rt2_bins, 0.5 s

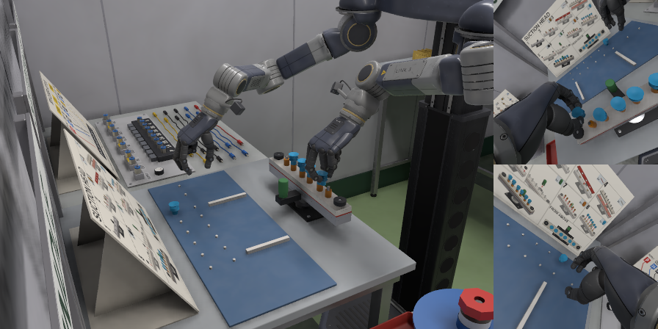R 622 -149 108, -1 0 -100, 100 0 -1, 38, tips 15 20 125, 24 73 126, 7 73 125, -10 40 66, -21 39 60. L 401 98 140, 1 -1 -100, -100 1 -1, 15, tips 15 -32 124, 23 -62 125, 7 -62 125, -10 -43 56, -22 -42 51. Base. Camera 946 848 625, -38 -81 -45, -90 44 -3

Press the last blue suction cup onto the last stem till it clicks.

0 184 142 99 128 128 128 153 128 128 128 128 128 128 128 128 128 128 128 128 128 128 128 118 128 123 128 128 128 249 128 128 128 128 128 128 128 128 128 128 128 128 128 128 128 128 128 128
